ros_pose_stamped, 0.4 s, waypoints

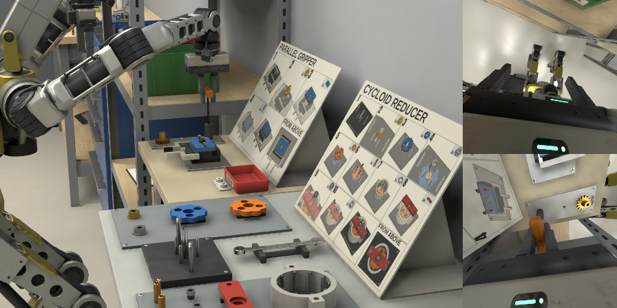R 513 -190 121, 1 1 -100, -99 14 -1, 17. L 255 114 224, 0 0 -100, 0 -100 0, 110. Base. Camera -194 -2085 584, 36 89 -29, 92 -38 -1
right_pose: {position: {x: 0.5132, y: -0.1899, z: 0.1208}, orientation: {x: -0.656, y: 0.755, z: 0.001, w: 0.007}}
right_gripper: {position: 0.0173}
left_pose: {position: {x: 0.2550, y: 0.1137, z: 0.2237}, orientation: {x: 1.000, y: 0.000, z: 0.000, w: 0.000}}
left_gripper: {position: 0.1100}
base: {forward: 0.0000, left: 0.0000, turn_left: 0.000}

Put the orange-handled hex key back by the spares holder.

right_pose: {position: {x: 0.5139, y: -0.1893, z: 0.1026}, orientation: {x: -0.656, y: 0.755, z: 0.002, w: 0.008}}
right_gripper: {position: 0.0004}
left_pose: {position: {x: 0.2553, y: 0.1135, z: 0.2237}, orientation: {x: 1.000, y: 0.000, z: 0.000, w: 0.000}}
base: {forward: -0.0002, left: 0.0001, turn_left: 0.000}
